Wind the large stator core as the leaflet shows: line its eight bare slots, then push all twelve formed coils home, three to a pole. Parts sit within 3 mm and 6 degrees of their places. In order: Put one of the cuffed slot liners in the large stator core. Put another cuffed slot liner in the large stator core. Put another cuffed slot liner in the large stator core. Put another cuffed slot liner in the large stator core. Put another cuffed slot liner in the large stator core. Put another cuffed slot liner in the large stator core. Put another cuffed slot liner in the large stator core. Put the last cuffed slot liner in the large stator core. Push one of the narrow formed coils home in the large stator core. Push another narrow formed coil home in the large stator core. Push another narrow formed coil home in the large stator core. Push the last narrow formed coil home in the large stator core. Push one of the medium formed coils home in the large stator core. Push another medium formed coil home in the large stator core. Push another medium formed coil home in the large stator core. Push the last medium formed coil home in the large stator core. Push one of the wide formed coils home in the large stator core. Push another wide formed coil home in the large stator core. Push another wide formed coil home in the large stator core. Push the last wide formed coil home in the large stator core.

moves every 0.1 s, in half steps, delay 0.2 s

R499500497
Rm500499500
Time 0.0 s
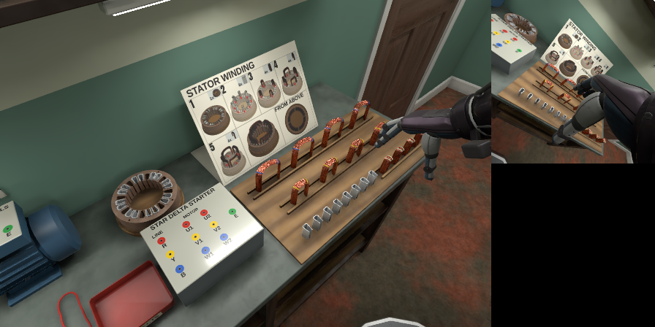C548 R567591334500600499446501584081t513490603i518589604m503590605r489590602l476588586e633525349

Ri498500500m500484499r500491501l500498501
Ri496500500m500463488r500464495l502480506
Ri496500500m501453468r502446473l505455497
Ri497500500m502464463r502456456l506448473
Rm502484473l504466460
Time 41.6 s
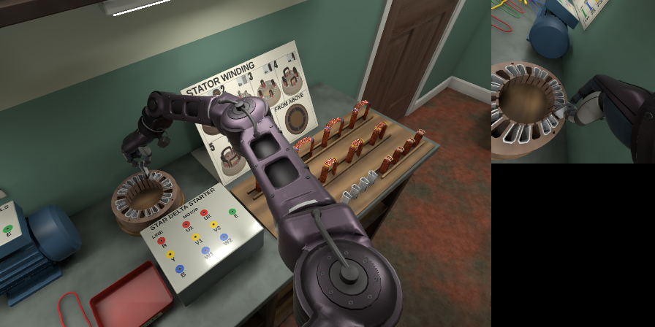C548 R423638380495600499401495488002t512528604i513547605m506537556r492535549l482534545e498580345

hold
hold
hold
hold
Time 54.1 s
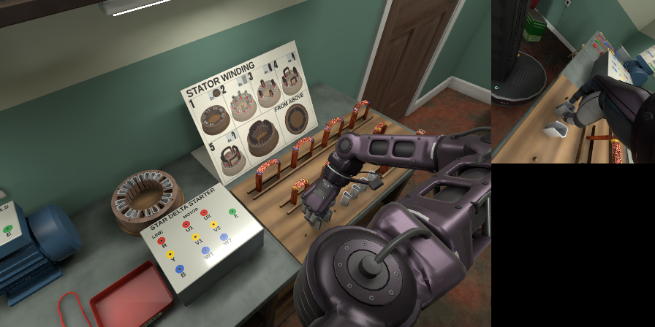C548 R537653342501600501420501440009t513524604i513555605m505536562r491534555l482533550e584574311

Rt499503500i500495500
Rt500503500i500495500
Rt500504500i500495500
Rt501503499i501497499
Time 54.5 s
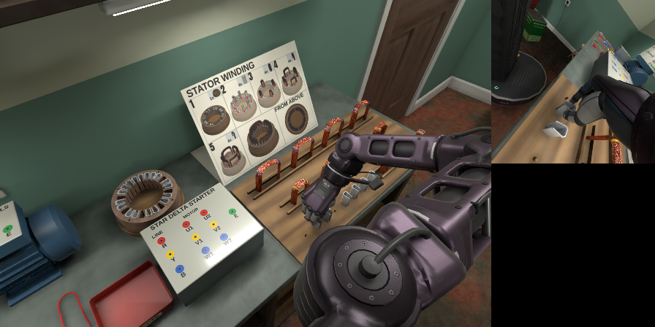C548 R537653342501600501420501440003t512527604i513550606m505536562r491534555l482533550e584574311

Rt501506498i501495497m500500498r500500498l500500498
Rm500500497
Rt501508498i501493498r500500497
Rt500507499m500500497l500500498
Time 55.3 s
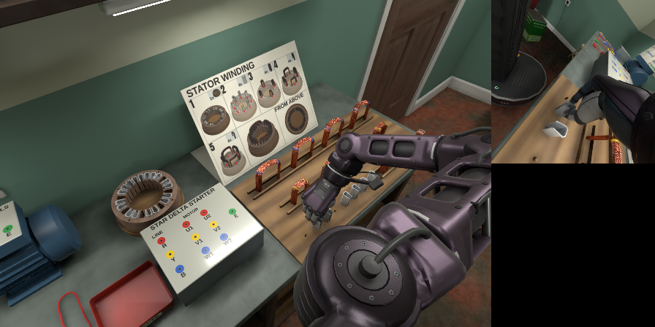C548 R537653342501600501420501440002t512529605i513549605m505537558r491534552l482533547e584574311

R496462500
R486444501500502500500
R474432505500506500500
R460430513498510499500
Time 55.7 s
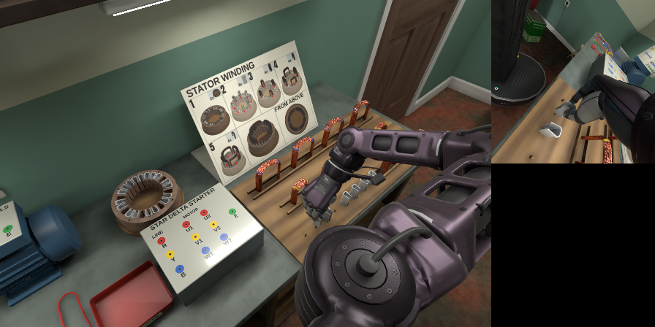C548 R536647342501600501420501440002t512529605i513549605m505537556r491535550l482534545e585572310

R447432522498514499500
R439436524499516502500
R438442521499518502500
R433464518500522500500
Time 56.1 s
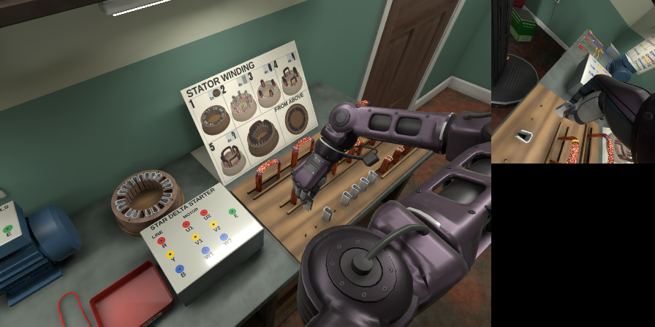C548 R528633346501600500415501447001t512529605i513549605m505537556r491535550l482534545e585567311

R425486520500530500500
R420498520500534500500t502507498
R419500519500536500500
R416500519502536501500
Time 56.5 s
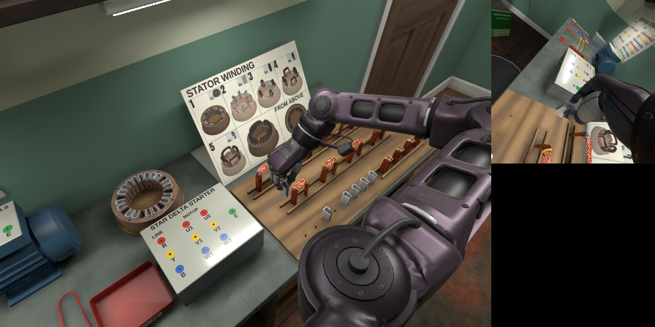C548 R514626350501600500407501463001t512529605i513549605m505537556r491535550l482534545e581565316

R418500520502536501500
R418500520502536501500
R420502520502536501500
R422500521502536501500
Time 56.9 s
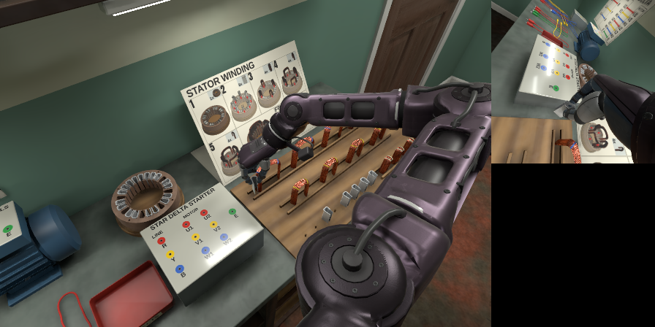C548 R499626354501600499401501485001t513529605i513549605m505537556r491535550l482534545e574563325

R423498524502534501500
R422498525502536501500
R423500526502536501500
R423502526502536501500
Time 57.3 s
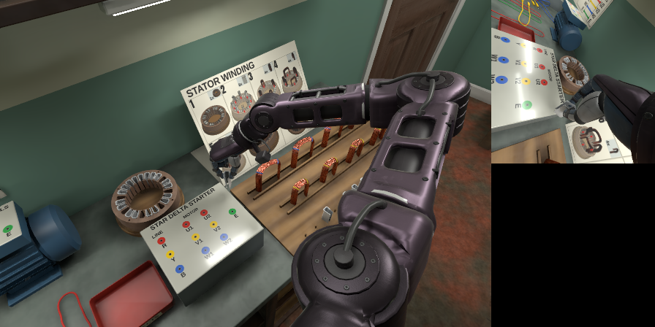C548 R481626359501600499401501514001t513529605i513549605m505537556r491535550l482534545e564563333

R423502526503536499500
R423500526501536498500
R424498529503536499500
R424500529507532500500
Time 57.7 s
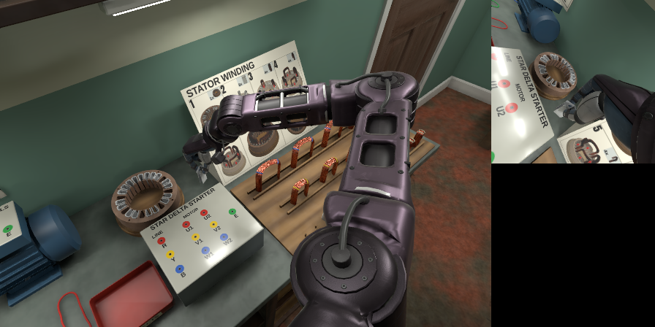C548 R465627365501600499408501539001t513529605i513549605m505537556r491535550l482534545e551567340

R422506528511528497500
R421516527518524497500
R422522525525518494500e409514511
R430528523525514494500
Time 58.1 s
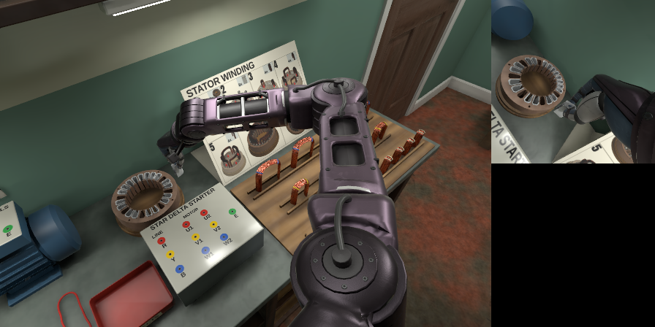C548 R449628371502600503419500558001t513529605i513549605m505537556r491535550l482534545e535573346

R442532519522512495500
R468536511
R488532504508502498500
R500520500
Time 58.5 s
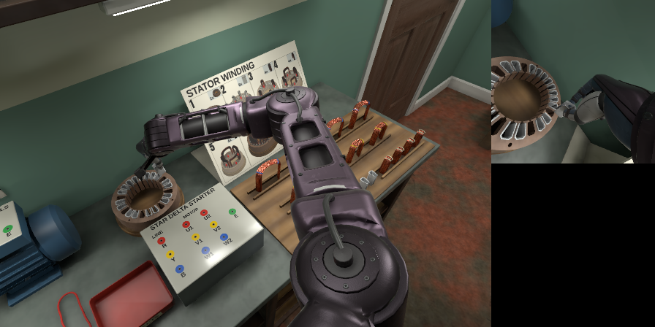C548 R436633375506599516424494565001t513529605i513549605m505537556r491535550l482534545e517577347

hold
hold
R501498498500500500500
hold
